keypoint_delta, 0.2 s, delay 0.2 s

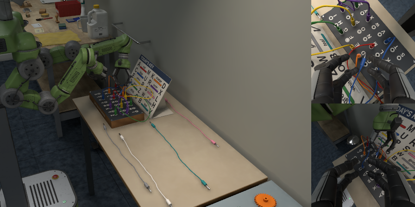R -309 820 1783, 11 72 68, 98 1 -17, 21, tips 18 -19 146, 18 19 146, -18 19 146, -18 -19 146. L -200 926 1896, -8 91 -40, -98 0 19, 43, tips 18 19 146, 18 -40 146, -18 -18 147, -18 18 146. Base. Camera 1051, 0 49 87, 100 -1 0

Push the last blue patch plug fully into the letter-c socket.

R500500500504500500495500501t500500500i500500500m500500500r500500500 L493523511502492483493492485i500500500m500500500r500500500 B500500500
